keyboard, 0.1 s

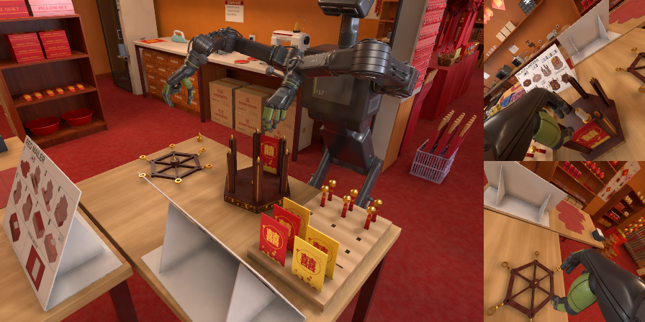R -236 382 1108, 0 100 -1, -96 0 -28, 52, tips 15 13 124, 24 81 126, 6 80 125, -10 40 66, -21 39 59. L 101 425 976, -11 99 -10, 58 14 81, 24, tips 15 -27 124, 22 -67 126, 5 -66 126, -10 -40 66, -22 -39 60. Base. Camera 626, 0 50 87, 100 0 0

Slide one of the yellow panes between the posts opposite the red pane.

L> d2 r2 s21 thumb 0 0 1 index 1 0 0
